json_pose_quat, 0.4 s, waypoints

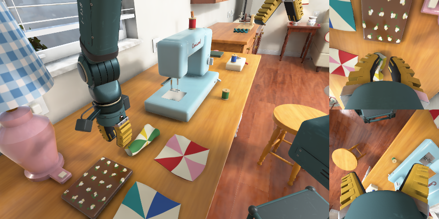R 465 21 314, 0 0 -100, 0 100 0, 87. L 372 548 79, 0 0 -100, 73 69 0, 23. Camera -21 513 402, 81 -21 -54, -28 -96 -4
{"right": {"position": [0.465, 0.021, 0.314], "rotation": [0.000, 0.000, -1.000, 0.000], "gripper": 0.087}, "left": {"position": [0.372, 0.548, 0.079], "rotation": [0.000, -0.397, -0.918, 0.001], "gripper": 0.023}}

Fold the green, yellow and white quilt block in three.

{"right": {"position": [0.464, 0.021, 0.314]}, "left": {"position": [0.392, 0.524, 0.077], "rotation": [0.018, -0.370, -0.928, 0.051], "gripper": 0.050}}
